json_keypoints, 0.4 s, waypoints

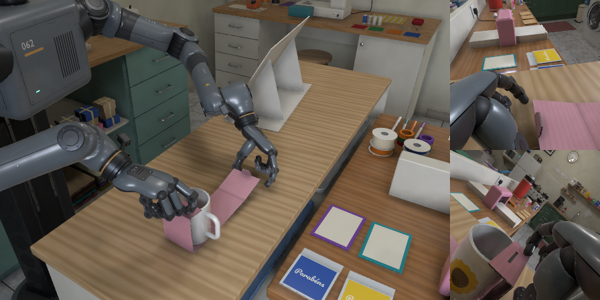R 562 -229 91, 34 -2 -94, 94 -2 34, 28, tips 17 16 108, 27 77 109, 6 44 75, -13 40 67. L 648 44 18, -8 -51 -86, -100 5 7, 43, tips 17 -6 120, 27 -87 121, 6 -44 75, -13 -40 67. Camera 855 -725 616, -29 79 -54, 94 35 0
{"right": {"points": [520.8, -227.2, 203.6, 539.2, -228.8, 82.6, 584.3, -229.7, 99.0], "thumb": [17.4, 15.9, 107.9], "index": [26.7, 76.9, 108.8], "middle": [5.6, 43.9, 75.0], "ring": [-13.1, 40.3, 66.9]}, "left": {"points": [658.1, 105.3, 120.4, 616.9, 45.5, 19.8, 679.7, 42.6, 15.5], "thumb": [16.7, -6.0, 119.6], "index": [27.4, -87.4, 121.4], "middle": [5.6, -43.7, 74.6], "ring": [-13.1, -40.4, 66.7]}}

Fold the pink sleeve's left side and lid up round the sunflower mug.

{"right": {"points": [521.5, -227.1, 201.9, 539.0, -228.8, 80.7, 584.8, -229.5, 97.1], "thumb": [17.3, 15.9, 107.9], "index": [26.8, 75.8, 109.0], "middle": [5.6, 43.9, 75.7], "ring": [-13.1, 41.0, 66.8]}, "left": {"points": [651.3, 89.5, 155.9, 608.8, 9.7, 71.0, 671.0, 8.3, 64.3], "thumb": [16.9, -5.9, 119.6], "index": [27.1, -87.3, 121.4], "middle": [5.6, -43.7, 74.2], "ring": [-13.1, -40.4, 66.8]}}
